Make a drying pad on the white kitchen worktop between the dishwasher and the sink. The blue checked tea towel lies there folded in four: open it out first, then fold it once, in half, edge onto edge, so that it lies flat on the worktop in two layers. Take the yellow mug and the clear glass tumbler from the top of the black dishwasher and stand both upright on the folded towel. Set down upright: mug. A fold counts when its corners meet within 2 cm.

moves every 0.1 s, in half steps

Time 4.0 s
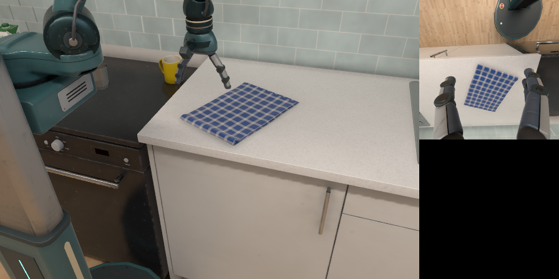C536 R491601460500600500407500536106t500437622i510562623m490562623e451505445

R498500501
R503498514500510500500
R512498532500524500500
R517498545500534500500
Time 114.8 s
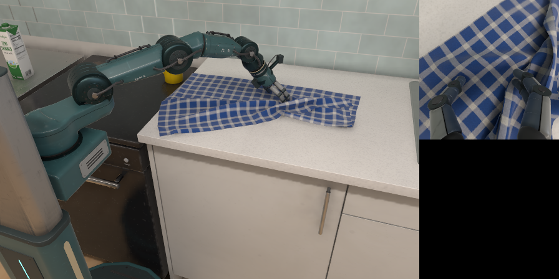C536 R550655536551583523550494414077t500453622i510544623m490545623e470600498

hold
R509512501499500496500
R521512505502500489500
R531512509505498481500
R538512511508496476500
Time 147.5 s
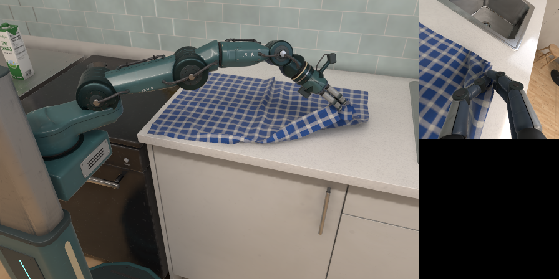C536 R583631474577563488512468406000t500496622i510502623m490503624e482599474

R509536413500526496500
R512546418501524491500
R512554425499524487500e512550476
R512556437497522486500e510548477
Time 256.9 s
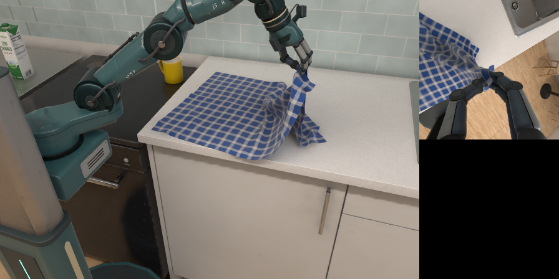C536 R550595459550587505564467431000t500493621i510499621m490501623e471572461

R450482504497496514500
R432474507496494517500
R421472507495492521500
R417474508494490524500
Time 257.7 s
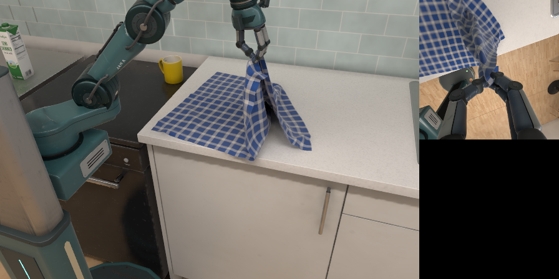C536 R521588463520598502581485443000t500493621i510499621m490501623e462564465

R451534519494490534500e498490505
R452544521497490525500e470480516
R445552525499490513500e442472529
R439556530500490504500
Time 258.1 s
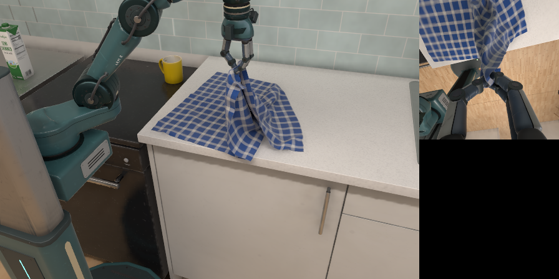C536 R511598468501600500586499449000t500494621i510499621m490501623e455560468

R439556530499490503500
R440558527500490500500
R444558526500490500500
R442556529500492500500
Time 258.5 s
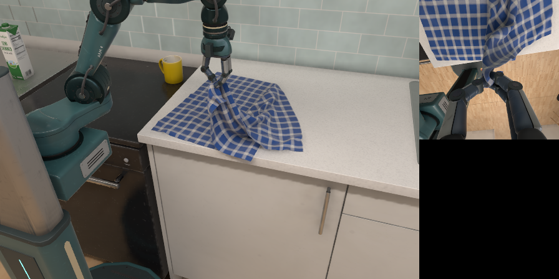C536 R498611474501600500589499455000t500494621i510499621m490501623e440555475

R444556528500492500500
R444556528500492500500
R447552525498494501500
R456542519498494501500
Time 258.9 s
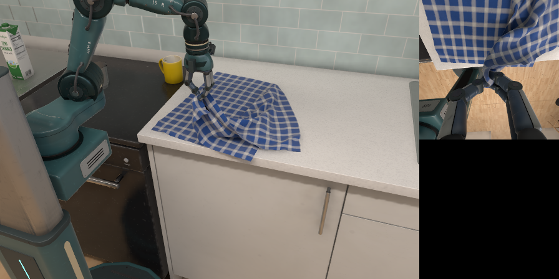C536 R487623480501600500592499460000t500494620i510499621m490501623e430553479

R469532514
R483516506501498502500
hold
hold
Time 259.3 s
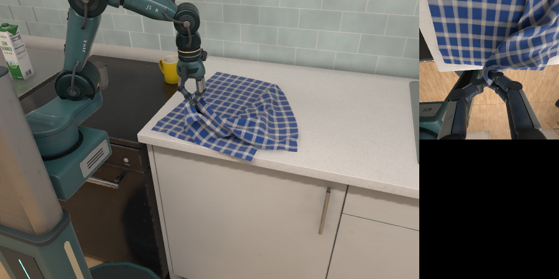C536 R482627483500600499593500462000t500494620i510499621m490501623e428553480

hold
R499500498
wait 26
R497502499499498498500
R482514509499496492500
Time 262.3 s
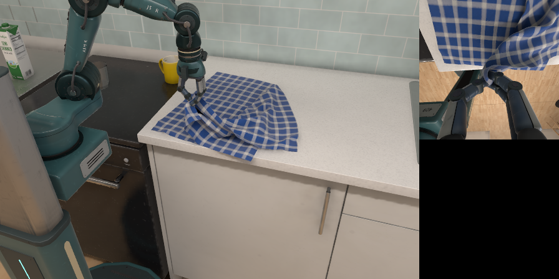C536 R482627483500600499593499463000t500494620i510499621m490501623e428552480

R464530518498494488500
R451538523494492485500
R449540524494490483500
R452542525495490481500
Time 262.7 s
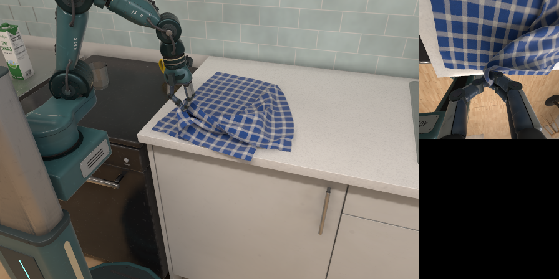C536 R475634487509600497594490467000t500494620i510499621m490501623e418551483

R454544524495490481500
R455544522494490479500
R457544521493490477500
R464536518495492481500
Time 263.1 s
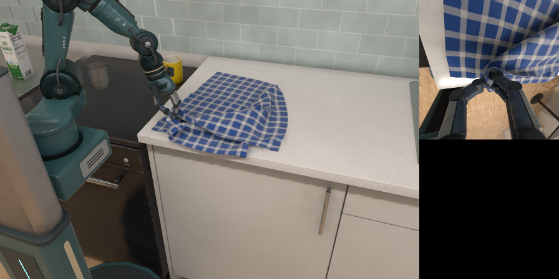C536 R466643492525597494593474475000t500494620i510499621m490501623e409551485

R473526514497494486500
R487514505
R496506500
R501500497500500500500
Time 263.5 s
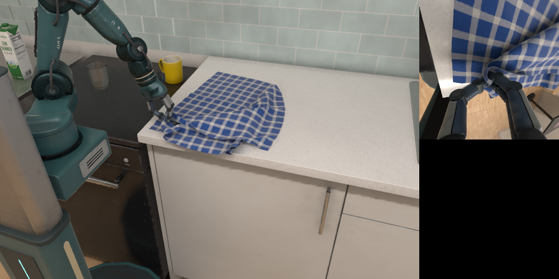C536 R461648495533594493592466479000t500494620i510499621m490501623e406552487

hold
hold
R501500497
hold
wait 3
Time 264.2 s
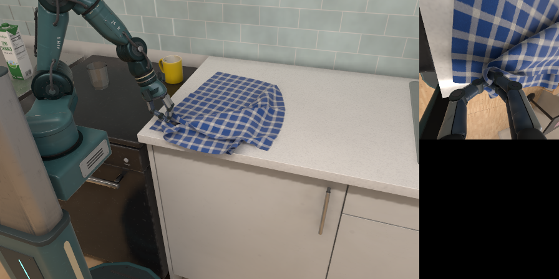C536 R461648495533594493592466479000t500494620i510499621m490501623e406552487

R491498505499496496500
R482498513499492492500
R476500516498490490500
R477502513498490490500e464510501
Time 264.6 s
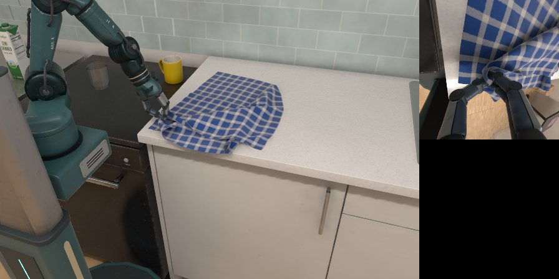C536 R457648498539592494591460485000t500494620i510499621m490501623e402552487

R482510509498490490500
R487516505499492492500
R494512502
hold
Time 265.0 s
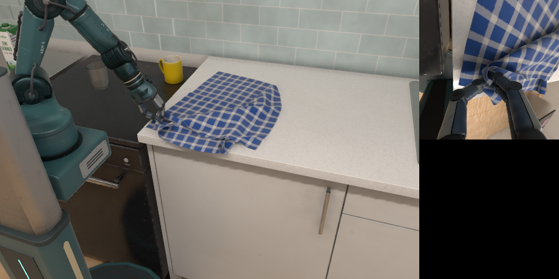C536 R454651499543590495589456489000t500494620i510499621m490501623e398554487

R502500499
hold
hold
hold
R500504500499500503500
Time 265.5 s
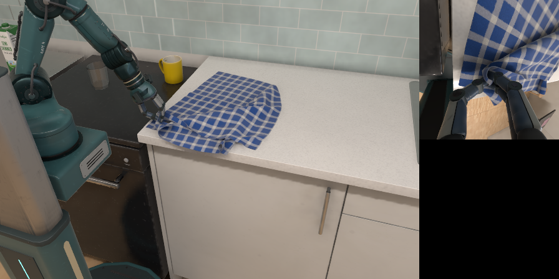C536 R454651499543590495589456489000t500494620i510499621m490501623e398555487

R498508501500500506500
R496510501502498510500
R496508501502498510500
hold
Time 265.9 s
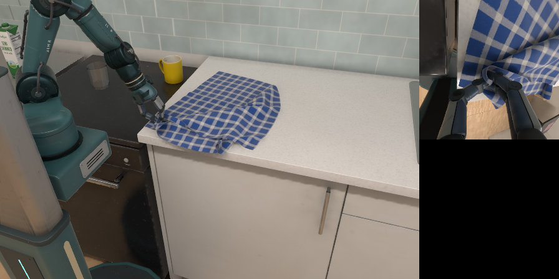C536 R453653500538592495592462489000t500494620i510499621m490501623e401554488

R499502498
hold
hold
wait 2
R504500499
